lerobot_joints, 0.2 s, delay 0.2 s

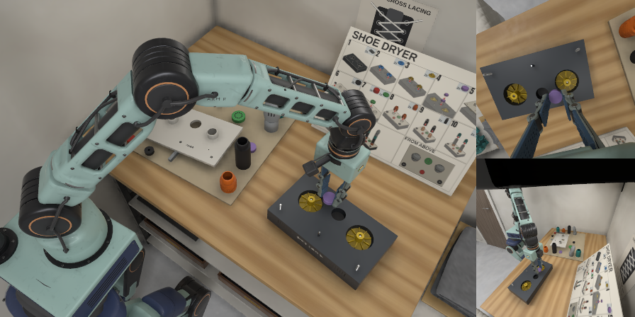R joints 46 41 -2 80 2 59 -36, 422 -426 900, 0 0 -100, 22 98 0, 29. Torso joints 305. Base. Camera -115 -528 1746, 49 33 -81, 52 -86 -4
{"j1.pos": 46.0, "j2.pos": 40.7, "j3.pos": -2.3, "j4.pos": 80.1, "j5.pos": 1.8, "j6.pos": 59.2, "j7.pos": -35.9, "grip.pos": 21, "t1.pos": 304.8, "forward.pos": 0.0, "left.pos": 0.0, "turn_left.pos": 0.0}

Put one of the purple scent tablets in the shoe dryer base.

{"j1.pos": 48.7, "j2.pos": 44.3, "j3.pos": -2.6, "j4.pos": 76.3, "j5.pos": 2.0, "j6.pos": 59.0, "j7.pos": -38.8, "grip.pos": 15, "t1.pos": 304.9, "forward.pos": -0.1, "left.pos": -0.1, "turn_left.pos": 0.0}
